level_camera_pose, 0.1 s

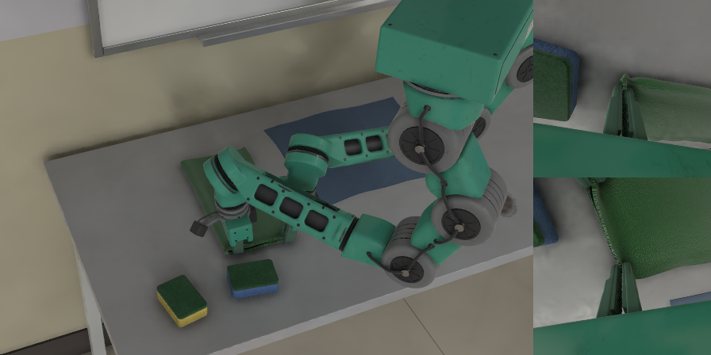R 82 1354 1325, -13 99 3, -31 -6 95, 5. L -23 1354 1289, 7 99 10, -31 -8 95, 4. Base. Camera 1356, 2 66 75, 100 -3 0
R520839581487599503469494595005 L494838572507599510469492595004 B500500500

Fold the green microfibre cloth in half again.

R520838582488599503469493595005 L494838573507599510469493595005
